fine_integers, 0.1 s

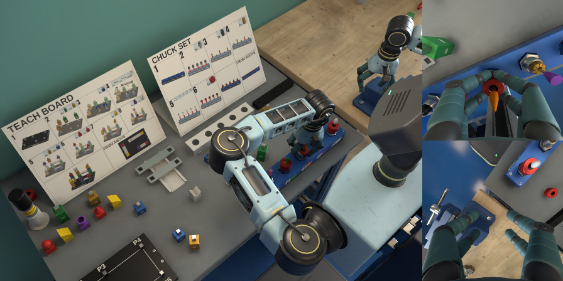R 309 -402 191, 0 0 -100, 78 63 0, 44, tips 18 -30 131, 19 30 131, -19 30 131, -19 -30 131. L 317 -111 86, 0 0 -100, -41 -91 0, 2, tips 20 9 128, 19 -9 128, -19 -13 129, -19 16 130. Base. Camera -25 554 1119, 44 -37 -82, -64 -77 0
30894,-40195,19085,13472,28338,8,4394,1834,-2976,13095,1857,3038,13084,-1857,2998,13079,-1857,-3023,13097,31654,-11125,8569,30707,-6607,43,199,1971,900,12753,1857,-919,12847,-1857,-1342,12925,-1857,1609,13027,0,0,0

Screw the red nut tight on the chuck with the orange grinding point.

30839,-40154,19115,13465,28331,5,4408,1825,-3050,13102,1857,3048,13060,-1857,2966,13075,-1857,-3042,13097,31461,-11117,8618,29763,-10042,22,0,1838,-517,12002,1857,1581,11247,-1857,1543,11245,-1857,-1591,11227,-5,17,2
